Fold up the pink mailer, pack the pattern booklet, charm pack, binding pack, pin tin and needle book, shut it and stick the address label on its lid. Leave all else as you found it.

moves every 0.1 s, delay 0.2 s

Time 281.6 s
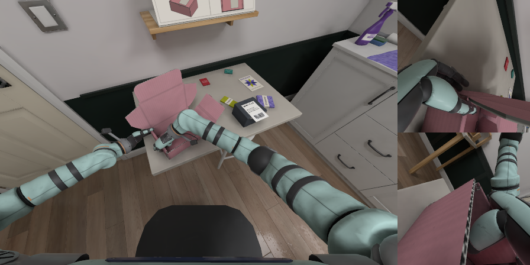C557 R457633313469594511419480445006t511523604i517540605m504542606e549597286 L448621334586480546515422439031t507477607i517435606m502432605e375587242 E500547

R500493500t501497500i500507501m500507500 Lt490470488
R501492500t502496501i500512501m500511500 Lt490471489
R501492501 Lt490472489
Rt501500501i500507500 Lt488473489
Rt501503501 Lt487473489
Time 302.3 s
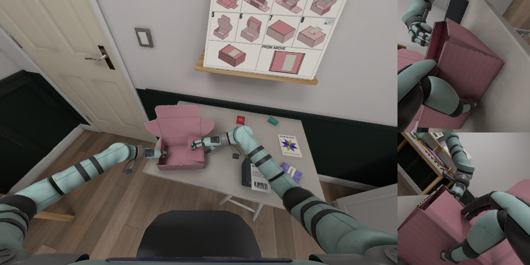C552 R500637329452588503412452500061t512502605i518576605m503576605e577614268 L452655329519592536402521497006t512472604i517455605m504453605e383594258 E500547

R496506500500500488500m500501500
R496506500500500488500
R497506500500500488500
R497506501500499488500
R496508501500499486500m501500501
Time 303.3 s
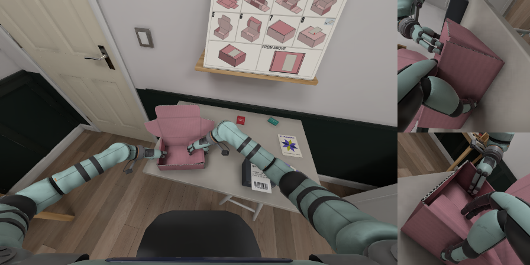C552 R498644329491600503400491499062t512502605i518576605m504578606e575608279 L452655329519592536402521497005t512472604i517455605m504453605e383594258 E500547

R503501501t500505500i500494500m500501500
R509504503t500511500i500488500
R512506503t500512500i500499500
R511508501t500511500
R508507499502500501500t500510500
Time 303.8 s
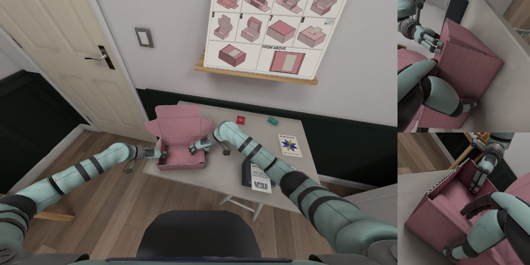C552 R500646330492600503400492499054t512508605i518573605m504578606e576607279 L452655329519592536402521497005t512472604i517455605m504453605e383594258 E500547

R504505498504500502500t501500500i499495501m500499500
R501503499508500502500t500501499i500492500m500498499
R500501501513500503500t500502499i500491500m500495499
R501500502515500504500i500493500
R501501502514500505500t500503500i499493500m500497500
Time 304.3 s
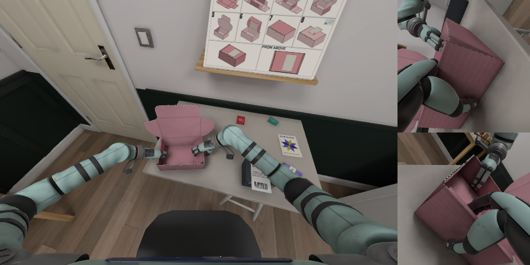C552 R503648330488599512401488498046t513516604i518573605m504577605e578610275 L452655329518592536402521497005t512472604i517455605m504453605e383594258 E500547

R501502503513501505500t500503500m500498500
R502503504513502505500t500503500i500494500m500498500
R502503503510502504500t500504499i500493499m500497500
R501502501505501501500t500505499i500492499m500497500
Rt500505499i499492499m500496500
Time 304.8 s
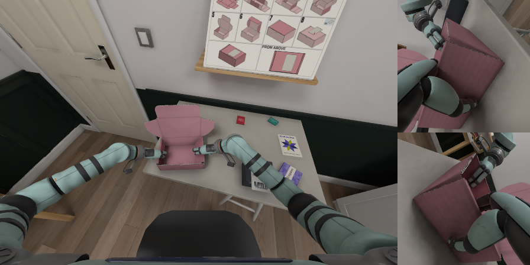C552 R503649332480591537402480496037t513521604i518569605m504573605e580615265 L452655330519592536402521497005t512472604i517455605m504453605e383594259 E500547

Rt501505499i499492500
Rt501506499i499492500m500496500
Rt501506499i500492499m500496500
Rt500508498i500491498m500496499
Rt500509497i500491498m500496499
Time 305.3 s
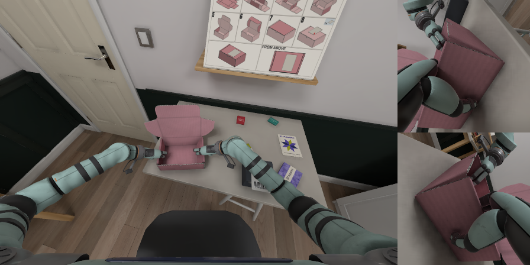C552 R503650332480590540402480496026t513527603i517563605m504568605e580616263 L452655330519592536402521497005t512472604i517455605m504453605e383594259 E500547

Rt501510497i500491498m500496499
R501500501t501511497i499490498
R504503501t501512496i499489498m500497500
Rt501513496i499487497m500497500
R502502500500500500500i500485497m500496500
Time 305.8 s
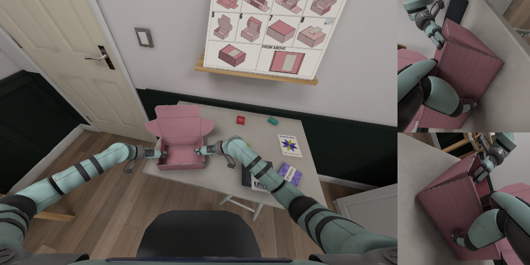C552 R504650332480590539402480496018t513530602i518561605m504562604e580616263 L452655330518592536402521497005t512472604i517455605m504453605e383594258 E500547

R502502501t502512495i500483496m500495499
R502502501t502513495
Rt502514494i499482495
Rt502515494i499481495m500494499
hold
Rt503516493i500480494m500494498
Rt503517492i500479494m500493498
Rt503518492
Rt503519491i499478493m500493498
hold
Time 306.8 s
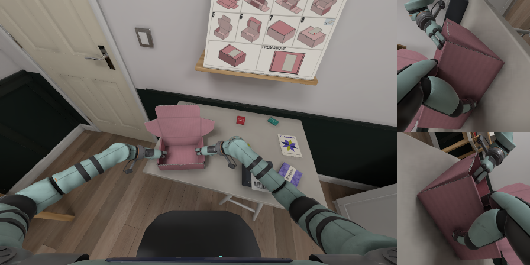C552 R504650332479589540402479496017t513532602i518561605m504562604e581616262 L452655330519592536402521497005t512472604i517455605m504453605e383594259 E500547

Rt503521490i499477493m500492498
hold
Rt504522489i498476492m500492497
R502501500t504523488m500491497
R503499500t504524487i499475491
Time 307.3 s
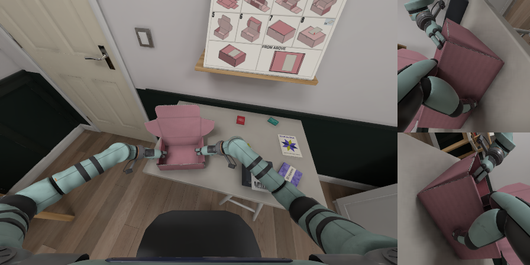C552 R504650332479589540402479496016t513532602i519561605m504561604e581616262 L452655330518592536402521497005t512472604i517455605m504453605e383594259 E500547

R504498501
R504497501t505526485i500474490m500490497e500500499
R504497501e500501498
R504498500t503524487i498479492m500491498
R503499500t503523487
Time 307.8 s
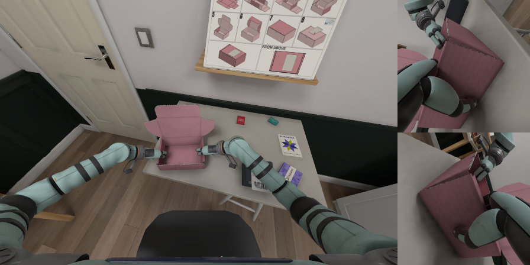C552 R505650332479590539402479496005t514537601i519553604m503557603e581616262 L452655329519592536402521497005t512472604i517455605m504453605e383594258 E500547

R503500500t503522487
R501502500i496478490
R499503501
hold
hold
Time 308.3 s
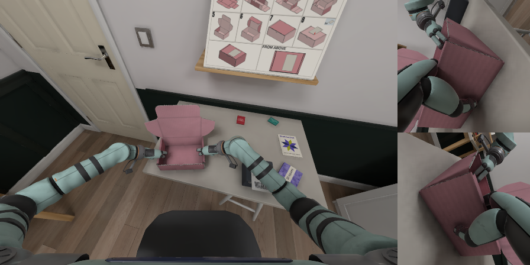C552 R506650332480590540402480496003t514538601i520553605m503555604e581617261 L452655330519592536402521497005t512471604i517454605m504453605e383594259 E500547

hold
R498505501
R496508501
R497510501
R497512501t504525485i498481491m501495498
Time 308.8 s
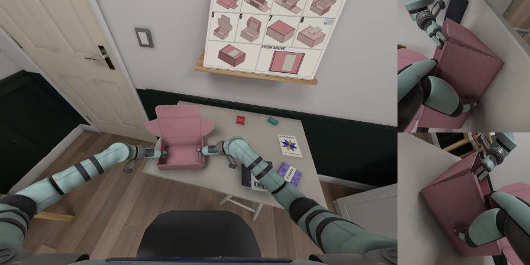C552 R505650332480589540402480496003t514537601i519552604m503555603e580617262 L452655330518592536402521497005t512471604i517454605m504453605e383594259 E500547

R497514501
R497515501
hold
R497514500i492484493
hold
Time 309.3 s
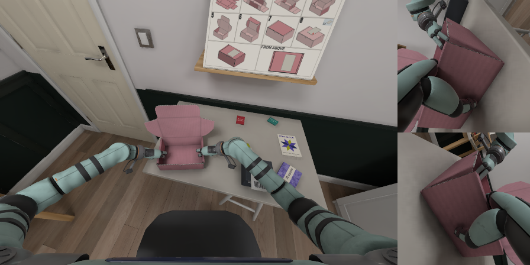C552 R504651333479589540402479497003t512537601i525550604m504554603e580617262 L452655330518592536402521497005t512472604i517455605m504453605e383594259 E500547

hold
Ri498481491
hold
Rt507522488i500483493m500496499
R496509503t506516493i500487496m500498500
R495508503t506512495i500490497m499500500
R495507503t505510497i499492498m500501501
Rt505508497i500494498m500502500
